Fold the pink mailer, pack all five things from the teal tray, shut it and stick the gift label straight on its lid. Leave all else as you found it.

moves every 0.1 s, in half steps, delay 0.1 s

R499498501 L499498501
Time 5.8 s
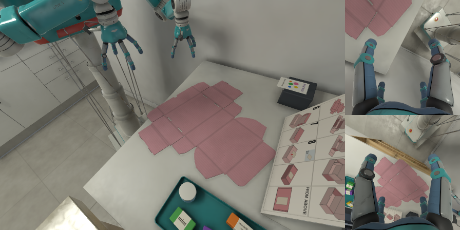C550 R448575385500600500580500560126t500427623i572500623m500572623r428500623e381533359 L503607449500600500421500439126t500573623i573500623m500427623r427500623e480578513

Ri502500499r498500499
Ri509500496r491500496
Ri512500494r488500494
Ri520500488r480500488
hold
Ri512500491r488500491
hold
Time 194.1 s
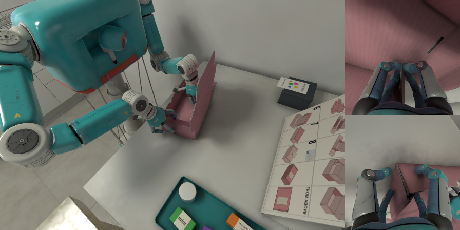C550 R480640357538591520575458551063t500465622i540500623m500541623r465500623e406578299 L518647394522597496429519568001t500507619i507500619m500493619r490500620e470622453

R501500499501504504500t500506499i488500498m500487498r509500498
R500500500500504506500t500504499i487500497m500487497r511500497
R500500500500504506500t500497502i499500501m500500501r500500501 L497524503
R500502500500504503500t500500501i494500500m500495500r505500500
R500502500500504503500t500504499i489500498m500490498r510500498
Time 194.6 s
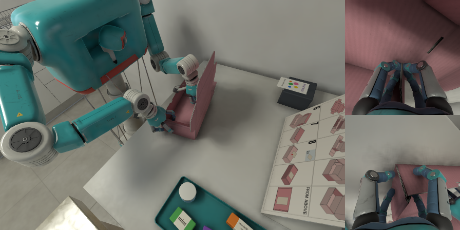C550 R479641357535592518578461549052t500470622i538500623m500535622r467500622e407578300 L518647394522597496429519568001t500507619i507500619m500493619r490500620e470622453

R499502499500504506500t500508498i483500496m500485496r514500496
R499504499500504506500t500504498i488500497m500489497r510500497
R499502499500504506500t500504499i486500496m500488497r513500496
R499502499500504506500t500503499i485500496m500489497r513500496
R500500500501504504500
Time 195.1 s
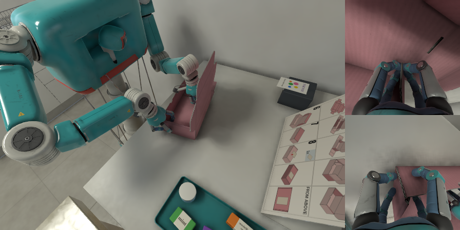C550 R478641357532593517582464545038t500477620i534500622m500528621r472500621e409578301 L518647394522597496429519568001t500507619i507500619m500493619r490500620e470622453

R500500500500504503500
R501500499498506504500
R501500499500506506500m500493498
R501500499501504504500r508500497
R501500499501504504500r507500498
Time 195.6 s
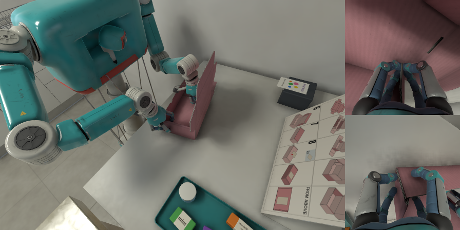C550 R478641357529594515585467542035t500478620i532500622m500526621r475500621e409578301 L518647394522597496429519568001t500507619i507500619m500493619r490500620e470622453

R501500499498504504500
R501500499498506504500
R501500499501506504500
R502500496501504504500r505499498
Ri489499497r505499499
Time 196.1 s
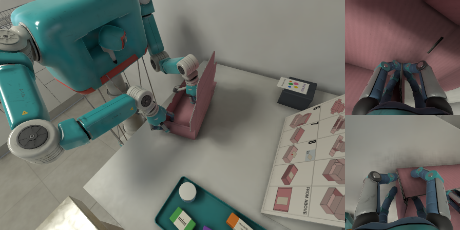C550 R478641357526595514587470538034t500478620i531500622m500525621r476500621e411578302 L518647394522597496429519568001t500507619i507500619m500493619r490500620e470622453

R503500497499502501500i489499497m501494498r504499499
Ri489499497m501494498r504499499
Ri489499497m501494498r503499499
Rt500503499i485499496m501491497r507499498
R502500496501502501500t500510495i475499490m501481491r517499492
R502500496500504503500t500511495i474499489m501479491r519499491
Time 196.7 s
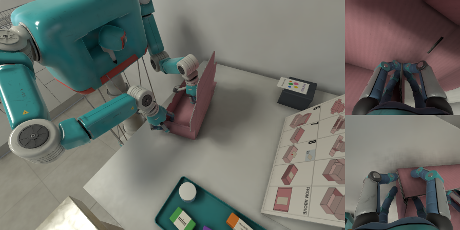C550 R478641357526596513588471538033t500479620i531500622m500525621r477500621e411578302 L518647394522597496429519568001t500507619i507500619m500493619r490500620e470622453

R504500496500506503500t500510495i474499489m501479490r518499491
R506498497500506503500i475499488m501479490r517499491
R506498497500506503500t500507496i475500489m500480490r518500490
R506498497498506504500
R506498497498506504500
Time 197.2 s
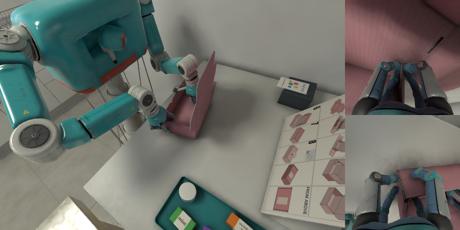C550 R477642357524596513590473535029t500482618i530500621m500524620r480500620e412578302 L518647394522597496429519568001t500507619i507500619m500493619r490500620e470622453

R506498497500506503500r517500491
hold
hold
R506498497500504500500
hold
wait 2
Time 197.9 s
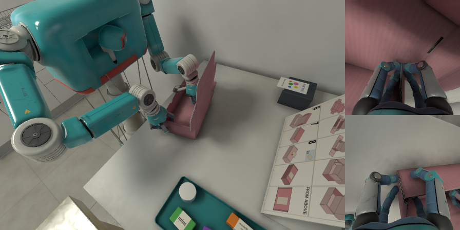C550 R477642357522597512591475534029t500482618i530500621m500524620r481500619e412578303 L518647394522597496429519568001t500507619i507500619m500493619r490500620e470622453

hold
L500490500503492500500t500494497i489500494m500510494r511500494
L497478500503484497500t500500499i499500500m500501500r501500500
L494462500499494487500t500501500i501500500m500499500r498500500
L487448506497508479500t500502500i502500500m500497500r497500500
L487442506494514473500t500503499i503500499m500497499r496500499
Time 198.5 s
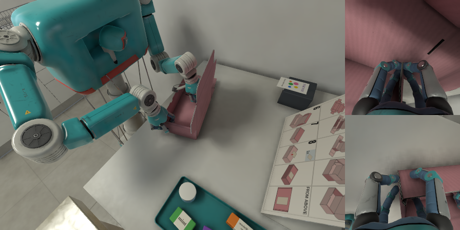C550 R478642356522597512591475533028t500482618i527500621m500524620r482500619e412577303 L517640395530595497429525566007t500510620i510500621m500490621r489500620e470622453

L488444505494516473500t500509501i510500500m500491500r491500501
Ri484500492r514500492 L491446505497516473500t500512502i513500502m500488502r489500502
Rt500501500i486500493 L490448507497516473500t500509504i510500503m500491503r493500503
L489466497498524483500t500506502i507500502m500494502r495500502
L489482485503532494500i502500501m500498501
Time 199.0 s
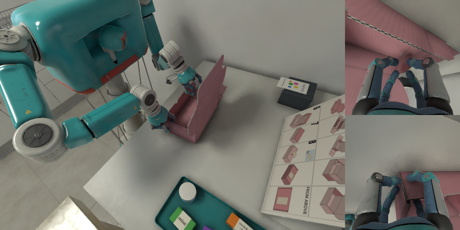C550 R478642356522597511591475532023t500487616i520500619m500523620r482500619e413578303 L515628395550586486449542575029t500521622i521500622m500479622r479500623e471624459

L488490478506534497500t500501501i501500501
L487492477506536497500i501500500m500499500
L488490478506536497500t500496499i493500498m500506498r507500498
L488488478504536499500t500497500i497500500m500502500r503500500
L490488477504536499500t500496498i495500498m500505498r505500498
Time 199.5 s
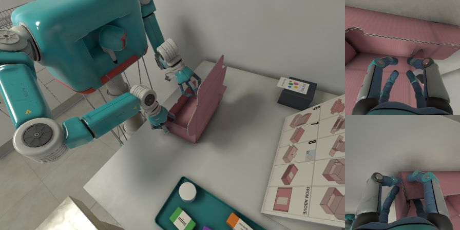C550 R478642356522597511591476532023t500487616i521500619m500523620r482500619e413578303 L512626390546586476475538589027t500521623i520500622m500480622r480500622e475623459

L490488477504536496500t500491496i488500495m500511495r511500495
L487488477504536496500t500499500i499500500m500500501r501500500
L487488477504536499500t500496499i494500498m500505499r506500498
L488488478504534499500t500503503i504500504m500496504r496500504
L490490480506534497500t500500501i499500500m500501500r500500501
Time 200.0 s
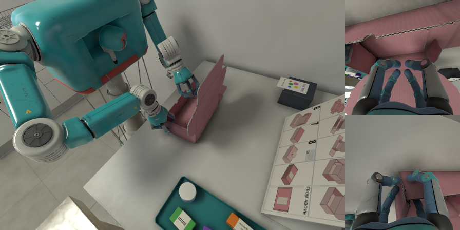C550 R478642356522597511591476532023t500487616i521500619m500523620r482500618e413578303 L509623383538586465507535594016t500515621i513500620m500486621r487500620e481621459

L488490478506536497500t500494498i491500496m500509496r509500496
L488490478504536499500t500498501i500500501m500501501r500500501
L488488478504536499500t500497498i496500498m500505498r505500498
L488490475506536497500t500501502i504500503m500496503r496500503
L488492463507534499500t500499500i499500500m500501500r501500500
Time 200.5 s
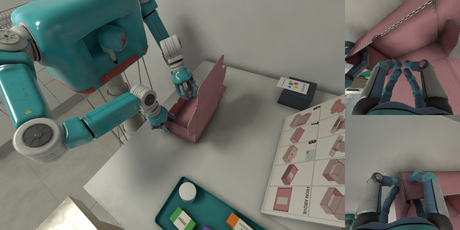C550 R478642356522597511591476532023t500487616i520500619m500523620r482500619e413578303 L506621376527587459539529587010t500513621i510500620m500489621r489500621e487618457

L485496454508534500500t500493497i492500496m500508496r508500496
L484496450508534500500t500500501i502500501m500499501r499500501
L485496448508534500500t500496499i495500498m500505498r505500498
L485496448508532500500t500502502i504500503m500497503r497500503
L485496448508532500500t500499500i499500500m500501500r501500500
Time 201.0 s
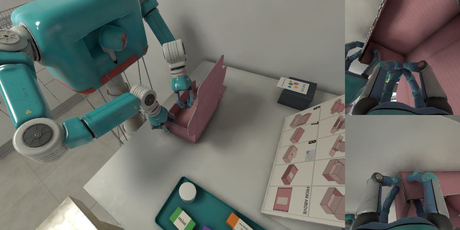C550 R478642356522597511591476532023t500487616i521500619m500523620r482500618e413578303 L502621363513591460565523573006t500510622i509500620m500491621r491500621e493611448

L484494447508534500500t500493496i491500495m500510495r509500495
L484496447508534500500t500498501i499500502m500502501r501500501
L483496448508534500500
L484498453508532500500t500501501i502500501m500499501r499500501
L491506470507526499500t500492496i490500494m500511494r511500494
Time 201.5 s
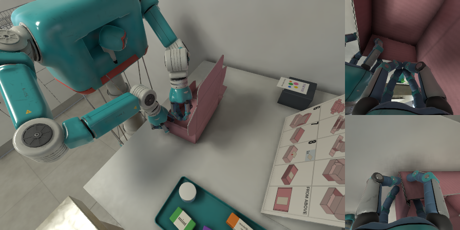C550 R478642356522597511591476532023t500487616i520500619m500523620r482500618e413578303 L497621349501594466584517551005t500509623i509500623m500491623r491500622e496601435

L498514491504520499500t500497498i496500498m500504498r503500498
L501516501503518497500t500492496i489500495m500511494r510500495
L501516501503516497500t500488493i482500490m500518489r517500490
L500508500501510499500t500486492i480500487m500520487r519500488
L499500501t500488493i482500488m500518488r517500489
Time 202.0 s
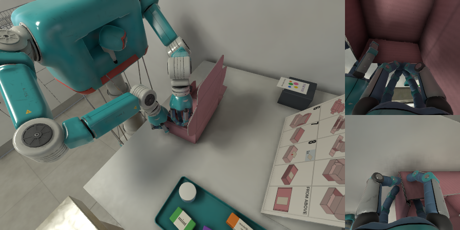C550 R478642356522597511591476532022t500487616i520500619m500522620r482500618e413578303 L497626346497595470593514535000t500506622i506500621m500494622r494500621e497597431

Lt500489493i484500489m500516489r515500490
L499496501500500500500t500499500i499500500m500501500r501500500
Lt500496498i493500497m500507497r506500497
L499496499t500492495i488500493m500512493r511500493
L496498496t500501500i501500500m500500501r499500501
L496498496t500501501i502500501m500499501
L497496494
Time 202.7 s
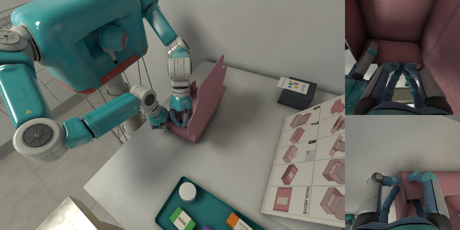C550 R478642356522597511591476532022t500487616i520500619m500522620r482500618e413578303 L497626346496595470593514534001t500507622i506500622m500493622r493500622e496597431

L497496494
L497498494
L497502497
L499504501
hold
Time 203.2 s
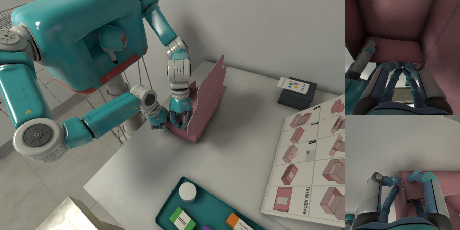C550 R478642356522597511591476532022t500487616i520500619m500522620r482500618e413578303 L496627344496595470593514535005t500509624i509500623m500491624r492500623e496596430

hold
hold
L500502500
L500508500
L500512500
L501516501
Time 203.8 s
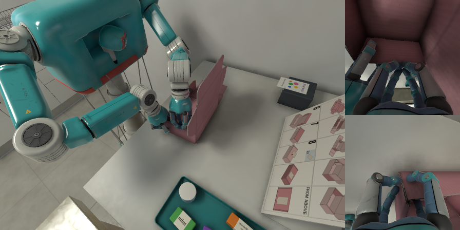C550 R478642356522597511591476532022t500487616i520500619m500522620r482500619e413578303 L496627344496595470593514534005t500509624i507500622m500491624r492500623e496597430

L501518501i502500502
L501518501
L501520501i503500503
Rm500484492 Li504500503
L501522501i505500504
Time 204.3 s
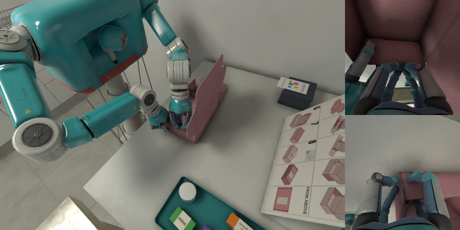C550 R478642356522597511591476532020t500487616i520500618m500520619r482500619e412578303 L496628344497595469593514534004t500508623i506500621m500491624r492500623e496597430

hold
L504518502i509500506
L506520500i511500507
L506520500i513500508
L507520502i514500508
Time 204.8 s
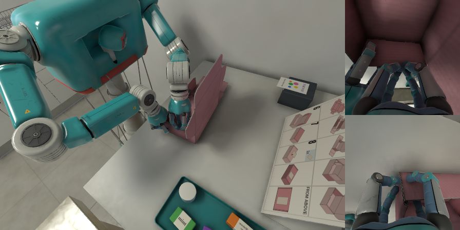C550 R478642356522597511591475532019t500486616i519500618m500519619r481500619e412578303 L495628344496595469593515534007t500510624i502500619m500490624r491500624e495597430

L507522502i516500509
Lt500498499i518500510
Li519500510
Li521500510
Li523500511
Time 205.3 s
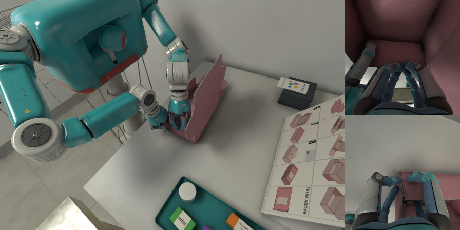C550 R478642356522597511591475532019t500486616i519500618m500519619r481500619e412578303 L495628344496595469593515534007t500510624i501500619m500490624r490500624e495597431

Li524500511
Li526500511
L508526503i528500511
L510528505i529500512
Ri488500494 L510532508i531500512
Rm500487493 L510532508i533500512
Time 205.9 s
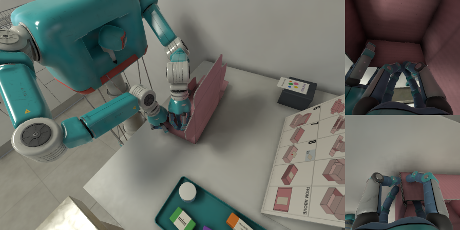C550 R477642356522597511591475532018t500486616i518500618m500518619r482500619e412578303 L495629344496595468593515533007t500510624i501500619m500490624r490500624e495598431

L511534509i534500512
L509534510i535500512r503500499
L509536510i536500512
Ri489500495 L509536510i538500512r504500499
L509536510i539500512
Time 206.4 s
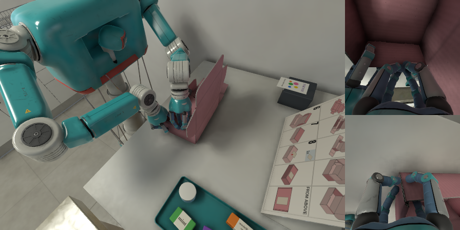C550 R477642356522597511591476532017t500487616i517500618m500517619r482500618e413578303 L496629345497594467593515533007t500510624i501500619m500490624r490500624e496598432

Ri490500495 L509536510i540500512r505500498
Li541500512
Rr514500493 Li542500512r505500498
L507536507i543500512
Rm500487492 Li544500511r506500498
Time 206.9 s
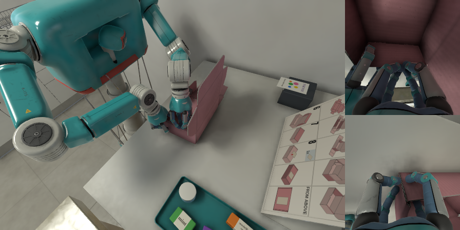C550 R478642357522597511591476532017t500487616i517500618m500517619r483500618e413578303 L496629346497594467593515533007t500510624i501500619m500490624r490500624e496599433

Rr513500493 Li545500511
Li546500511
Ri489500494 Li546500511r506500497
Rm500488493 L505538509
Li546500511
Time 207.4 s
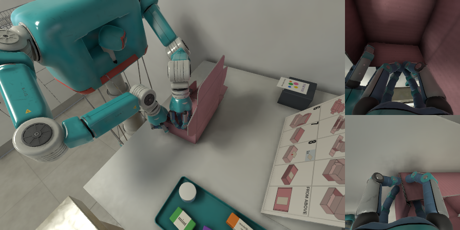C550 R478642357522597511591476532016t500487616i517500618m500516618r483500618e413578303 L496629346497594467593515533007t500510624i503500619m500490624r491500623e496599433

Li547500511
L505536509r506500497
hold
Rr513500493 Lr507500497
Rm500490494 Li548500511
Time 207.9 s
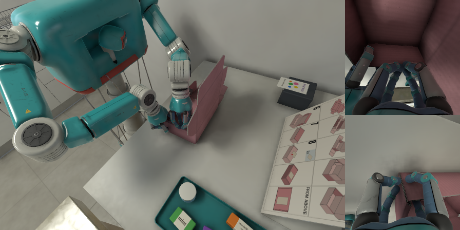C550 R477642356522597511591476532014t500487616i517500618m500515617r483500618e413578303 L496629346497594467593515533007t500510624i503500619m500490624r491500623e496599433

Rm500492495
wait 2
Lr506500498
Li545500510m500503498
L501536510m500504498
R503500500
